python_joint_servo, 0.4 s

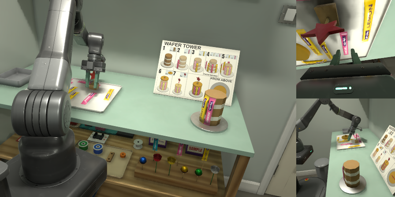R joints -29 60 59 5 86 17, 556 225 64, -40 -14 -91, 20 -98 6, 33. Torso joints 430. Base. Camera -304 -429 561, 82 33 -46, 41 -91 9
arm.servo_j([-0.512, 1.041, 1.038, 0.080, 1.492, 0.304])
arm.gripper.move(0.033)
torso.move(0.430)
base.move(0.000, 0.000, 0.000)

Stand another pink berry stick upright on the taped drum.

arm.servo_j([-0.520, 1.060, 1.095, 0.084, 1.416, 0.304])
